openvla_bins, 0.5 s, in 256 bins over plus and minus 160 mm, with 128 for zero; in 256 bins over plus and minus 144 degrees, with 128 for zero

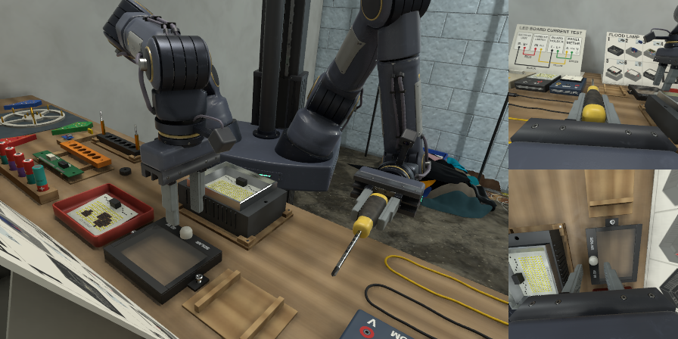R -109 64 535, -5 90 44, -62 32 -72, 39. L 180 73 529, -56 38 -73, -83 -28 49, 29. Base. Camera 1163, 5 -90 -43

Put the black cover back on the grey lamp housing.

128 150 139 128 128 128 91 128 128 128 128 128 128 0 128 128 128
